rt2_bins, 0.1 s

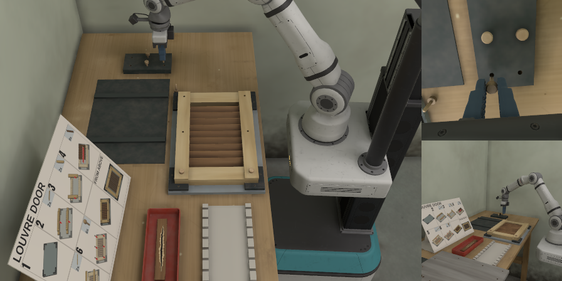R 613 -226 55, 0 0 -100, 5 -100 0, 15. Base. Camera 374 1135 1175, 3 -66 -75, -100 -5 0

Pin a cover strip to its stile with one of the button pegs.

0 127 130 136 128 128 128 255 128 128 128
